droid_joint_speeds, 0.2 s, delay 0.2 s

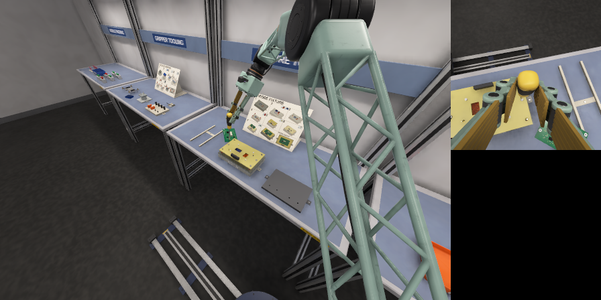R joints -27 50 63 28 82 -124, 765 551 1130, -41 31 -86, 60 80 1, 32. Torso joints 155. Camera 55 246 1590, 66 32 -68, 43 -90 0

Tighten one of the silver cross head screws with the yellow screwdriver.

[0.20, -0.25, 0.57, 0.04, -0.27, -0.12, 0.87, 0.000]
